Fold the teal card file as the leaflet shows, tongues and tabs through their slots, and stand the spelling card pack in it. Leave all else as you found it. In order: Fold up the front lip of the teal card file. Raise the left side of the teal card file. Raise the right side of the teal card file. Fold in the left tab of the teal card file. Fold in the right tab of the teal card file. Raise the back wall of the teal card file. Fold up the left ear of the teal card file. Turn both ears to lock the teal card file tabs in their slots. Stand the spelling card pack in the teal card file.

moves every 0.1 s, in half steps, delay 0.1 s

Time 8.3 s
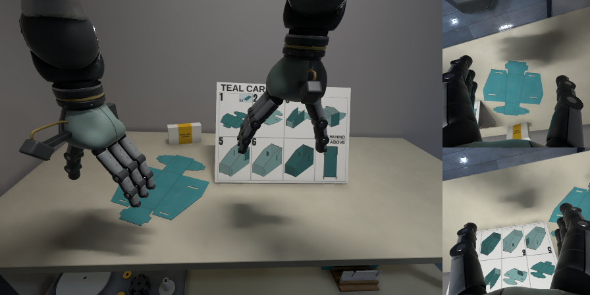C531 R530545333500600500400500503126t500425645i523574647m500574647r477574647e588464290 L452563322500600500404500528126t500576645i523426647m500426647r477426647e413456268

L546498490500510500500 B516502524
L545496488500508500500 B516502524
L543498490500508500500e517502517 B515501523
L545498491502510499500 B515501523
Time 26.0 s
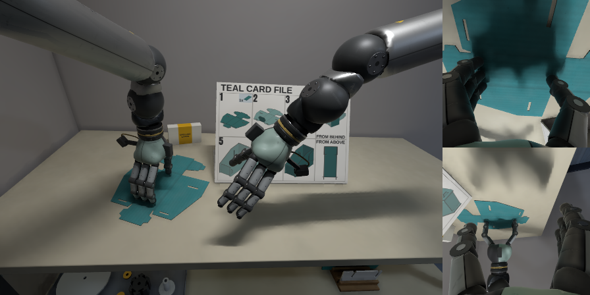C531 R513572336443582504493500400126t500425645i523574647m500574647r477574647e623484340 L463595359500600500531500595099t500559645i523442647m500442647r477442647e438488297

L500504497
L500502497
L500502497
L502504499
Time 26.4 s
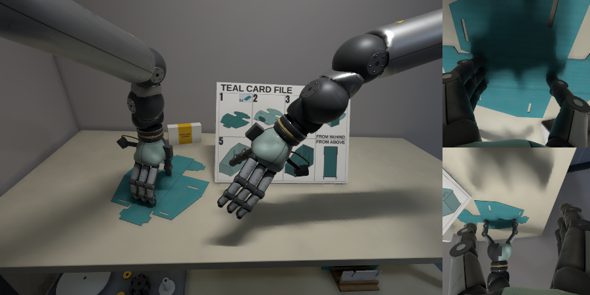C531 R513572336443582504493500400126t500425645i523574647m500574647r477574647e623484340 L463597358500600500531500595099t500559645i523442647m500442647r477442647e438489298

L502504499
L500498497
L500498497
hold
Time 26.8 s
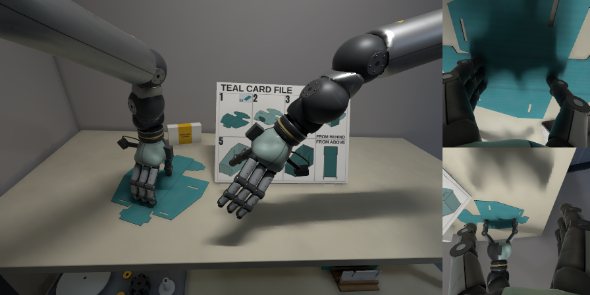C531 R513572336443582504493500400126t500425645i523574647m500574647r477574647e623484340 L463597358500600499531501595099t500559645i523442647m500442647r477442647e438489298

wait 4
L500500497
L502504499
L502508499498500501500
L500510497i500501500m500501500
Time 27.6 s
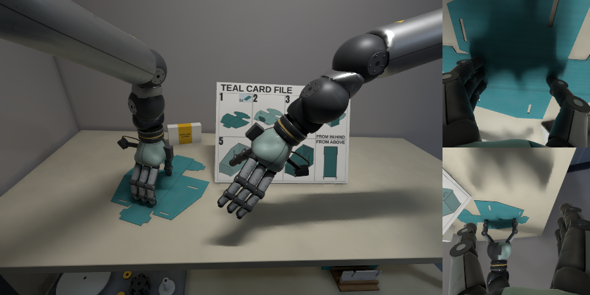C531 R513572335443582504493500400126t500425645i523574647m500574647r477574647e623484340 L463597359500600499531501595099t500559645i523442647m500442647r477442647e439489298

L500508497497500500500r500501500
hold
hold
hold
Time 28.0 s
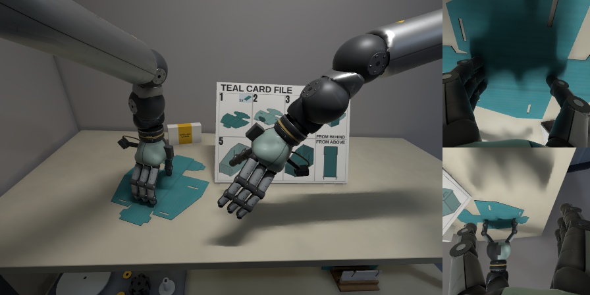C531 R513572335443582504493500400126t500425645i523574647m500574647r477574647e623484340 L463597359500600499530501595099t500559645i523442647m500442647r477442647e439489298

hold
L499506496
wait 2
L500506494498500501500
hold
L500506497500500500500
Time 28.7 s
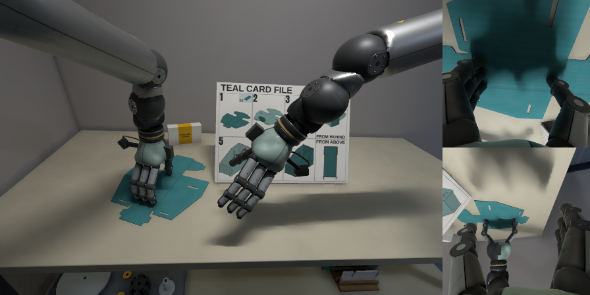C531 R513572336443582504493500400126t500425645i523574647m500574647r477574647e623484340 L463597359500600499530501595099t500559645i523443647m500443647r477443647e439489298

L499506496t500501501
hold
L499508493
L498508491
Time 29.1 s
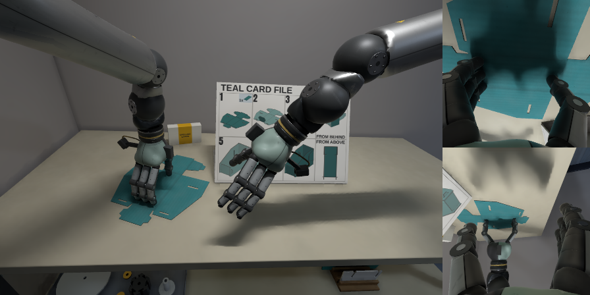C531 R513572335443582504493500400126t500425645i523574647m500574647r477574647e623484340 L463597359500600500530500595099t500560646i523443647m500443647r477443647e438489298

L497506490
L495508488500502500500
L495506488500504500500t500499499i500499499m500498499
L493508485t500498499r500498499
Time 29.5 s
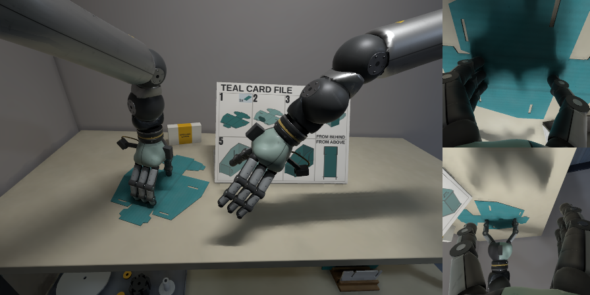C531 R513572336443582504493500400126t500425645i523574647m500574647r477574647e623484340 L462597358500600499531501595100t500561645i523443647m500444647r477444647e438489297

L493506485500506500500
L491506486501508502500t500497500i500499500
L493506485501510502500m500500501
L491506484500512500500i500500501r500498501
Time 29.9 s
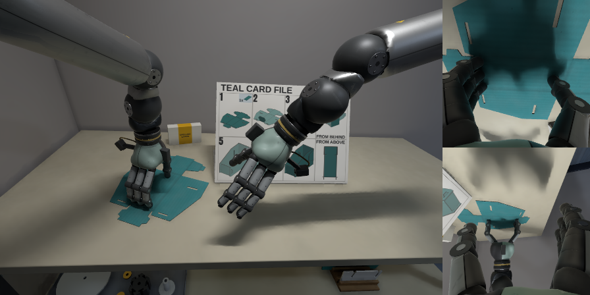C531 R513572336443582504493500400126t500425645i523574647m500574647r477574647e623484340 L461597355500600499536501593101t500560644i523442646m500442646r477443646e436488296

L493506482500514500500m500501501r500498501
L492508481500518500500r500500501
L492508481500520500500t500497501r500501500
L492508481500522500500
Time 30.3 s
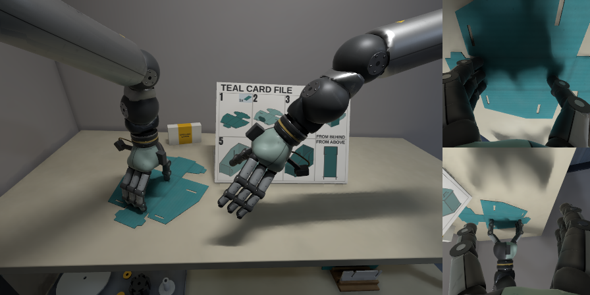C531 R513572336443582504493500400126t500425645i523574647m500574647r477574647e623484340 L460597353500600499546501589099t500560644i523442647m500443647r477442647e434487295

L493508480500526500500
L493508480500530500500m500499500
L495508478500532500500
L498506478500534500500
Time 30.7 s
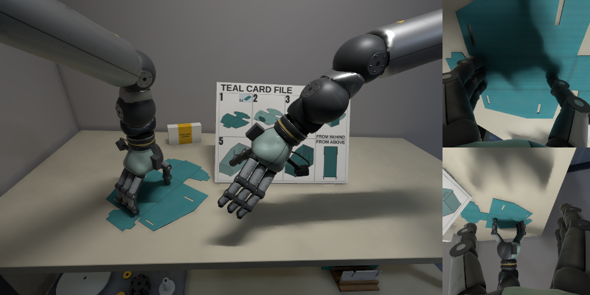C531 R513572336443582504493500400126t500425645i523574647m500574647r477574647e623484340 L459597349499600499564501577099t500560645i523443647m500443647r477442646e432485293

L498506478500536500500t500496501
L496508480500536500500m500498500
L497508481500536500500
L500506482500538500500
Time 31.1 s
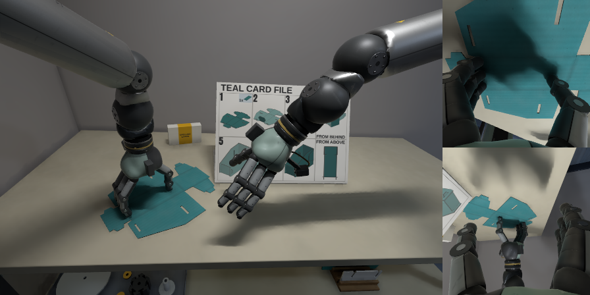C531 R513572335443582504493500400126t500425645i523574647m500574647r477574647e623484340 L459597346499600500581501558099t500559645i523442647m500443647r477442646e430483291

L503506482500538500500
L504508483500536500500
L504508486498534501500
L504506486498534501500
